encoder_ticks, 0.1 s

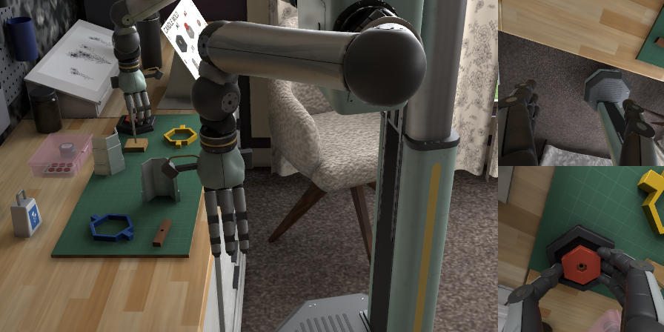R joints 98 59 -126 73 -63 12 -2, 538 -524 45, 0 0 -100, -31 95 0, 56, tips 0 -36 145, 23 33 146, 0 38 147, -23 33 146. L joints 137 69 -131 133 -82 14 -120, 379 340 215, 0 0 -100, 0 -100 0, 126, tips 0 76 145, 23 -74 147, 0 -74 147, -23 -74 147. Torso joints 686. Base. Camera 470 1270 841, -13 -86 -49, -99 17 -3
3164,2718,619,2876,1330,2186,2022,56,0,-36,145,23,33,146,0,38,147,-23,33,146,3605,2831,561,3566,1112,2205,680,126,0,76,145,23,-74,147,0,-74,147,-23,-74,147,686,0,0,2048

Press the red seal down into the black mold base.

3163,2717,619,2875,1331,2186,2022,69,0,-44,145,23,41,146,0,43,147,-23,42,146,3604,2831,561,3566,1112,2205,680,126,0,76,145,23,-74,147,0,-74,147,-23,-74,147,686,0,0,2048
